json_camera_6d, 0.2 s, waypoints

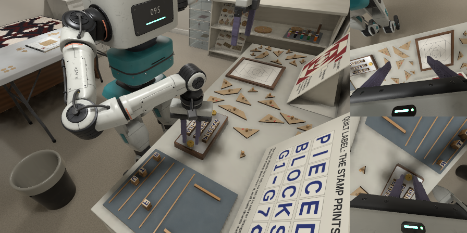R 57 83 716, 4 74 67, -98 -10 17, 33. L 299 -359 896, 4 74 67, 63 -54 56, 128. Base. Camera 1387, -4 -74 -67
{"right": {"position": [0.057, 0.083, 0.716], "rotation": [-0.189, 0.665, -0.722, -0.981, -0.098, 0.167], "gripper": 0.033}, "left": {"position": [0.299, -0.359, 0.896], "rotation": [-0.774, -0.403, 0.488, 0.632, -0.540, 0.556], "gripper": 0.128}, "base": [0.000, 0.000, 0.000]}

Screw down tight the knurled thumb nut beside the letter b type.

{"right": {"position": [0.045, 0.054, 0.689], "rotation": [-0.188, 0.665, -0.722, -0.981, -0.097, 0.166], "gripper": 0.073}, "left": {"position": [0.299, -0.359, 0.895], "rotation": [-0.774, -0.403, 0.488, 0.632, -0.540, 0.556], "gripper": 0.128}, "base": [0.000, 0.000, 0.000]}
